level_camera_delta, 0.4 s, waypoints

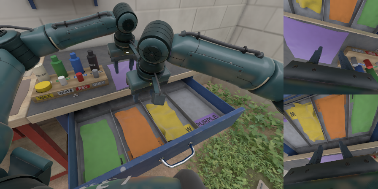R 8 276 308, -9 94 32, -91 5 -41, 52. L -78 262 469, -14 95 30, -91 0 -41, 53. Base. Head 19 41. Camera 1178, 0 66 75, 100 0 0

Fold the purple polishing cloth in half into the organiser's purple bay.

R490520658508504508500 L511531654508505503500 B500500500
